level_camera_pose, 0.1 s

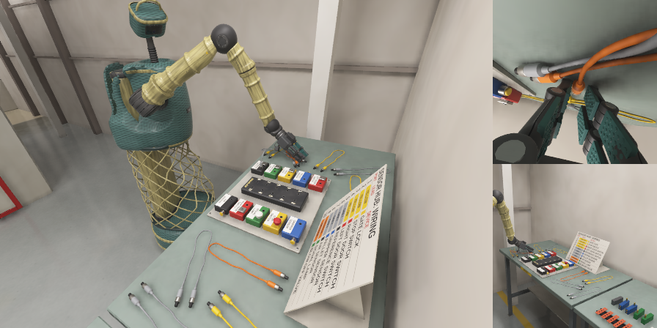R 263 619 1057, 65 57 -50, 61 0 79, 20. Base. Camera 1510, -3 52 85, 100 5 0
R566655514565557450561500579020 B500500500

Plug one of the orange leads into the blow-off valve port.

R565655515566555449561500579000
